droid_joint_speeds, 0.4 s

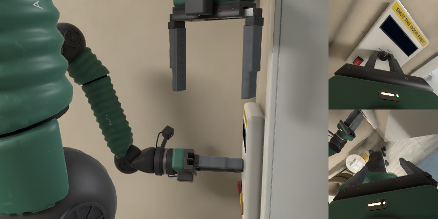R joints 10 -15 8 105 2 90 -2, 328 -195 1462, 0 0 -100, 0 -100 0, 110. L joints 3 56 18 111 124 70 -147, 566 -115 1244, 49 -87 0, -75 -43 50, 39. Torso joints 880. Camera -88 -462 1529, 74 64 -20, 65 -76 -2

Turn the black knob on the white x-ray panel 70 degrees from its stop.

[0.00, -0.01, 0.00, 0.01, 0.00, 0.00, 0.00, 0.00, 0.02, -0.01, -0.01, 0.04, -0.01, 0.02, -0.02, 0.50, 0.000]
